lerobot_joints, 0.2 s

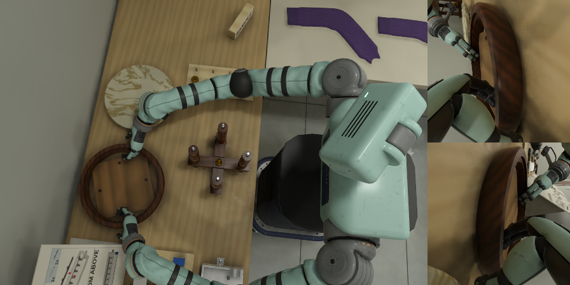R joints 68 20 -26 54 84 -59 -77, 729 -50 804, 67 7 -74, -10 100 0, 53, tips 12 6 105, 17 72 106, 3 72 105. L joints 54 38 -21 72 86 -61 -68, 706 208 804, 66 7 -74, -10 100 0, 52, tips 13 -7 105, 17 -72 105, 4 -72 105. Torso joints 165. Base. Camera 424 173 1841, 1 -25 -97, -99 -11 2
{"right_j1.pos": 68.1, "right_j2.pos": 20.5, "right_j3.pos": -26.2, "right_j4.pos": 53.8, "right_j5.pos": 84.2, "right_j6.pos": -59.4, "right_j7.pos": -76.7, "right_grip.pos": 66, "right_thumb_x.pos": 12.4, "right_thumb_y.pos": 6.4, "right_thumb_z.pos": 104.8, "right_index_x.pos": 17.4, "right_index_y.pos": 72.3, "right_index_z.pos": 105.7, "right_middle_x.pos": 3.4, "right_middle_y.pos": 72.1, "right_middle_z.pos": 105.1, "left_j1.pos": 54.4, "left_j2.pos": 38.0, "left_j3.pos": -21.4, "left_j4.pos": 71.9, "left_j5.pos": 86.0, "left_j6.pos": -60.6, "left_j7.pos": -68.3, "left_grip.pos": 65, "left_thumb_x.pos": 12.7, "left_thumb_y.pos": -6.8, "left_thumb_z.pos": 104.6, "left_index_x.pos": 17.3, "left_index_y.pos": -71.7, "left_index_z.pos": 105.1, "left_middle_x.pos": 3.7, "left_middle_y.pos": -71.7, "left_middle_z.pos": 105.3, "t1.pos": 164.9, "forward.pos": 0.0, "left.pos": 0.0, "turn_left.pos": 0.0}

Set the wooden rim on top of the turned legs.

{"right_j1.pos": 68.4, "right_j2.pos": 20.3, "right_j3.pos": -26.2, "right_j4.pos": 53.3, "right_j5.pos": 84.2, "right_j6.pos": -59.4, "right_j7.pos": -76.9, "right_grip.pos": 66, "right_thumb_x.pos": 12.5, "right_thumb_y.pos": 6.2, "right_thumb_z.pos": 104.8, "right_index_x.pos": 18.3, "right_index_y.pos": 71.2, "right_index_z.pos": 104.9, "right_middle_x.pos": 3.4, "right_middle_y.pos": 72.5, "right_middle_z.pos": 105.1, "left_j1.pos": 54.4, "left_j2.pos": 38.0, "left_j3.pos": -21.4, "left_j4.pos": 71.7, "left_j5.pos": 86.0, "left_j6.pos": -60.6, "left_j7.pos": -68.4, "left_grip.pos": 65, "left_thumb_x.pos": 12.8, "left_thumb_y.pos": -6.5, "left_thumb_z.pos": 104.5, "left_index_x.pos": 17.4, "left_index_y.pos": -71.8, "left_index_z.pos": 105.2, "left_middle_x.pos": 3.7, "left_middle_y.pos": -71.9, "left_middle_z.pos": 105.3, "t1.pos": 164.7, "forward.pos": 0.2, "left.pos": 0.1, "turn_left.pos": 0.0}
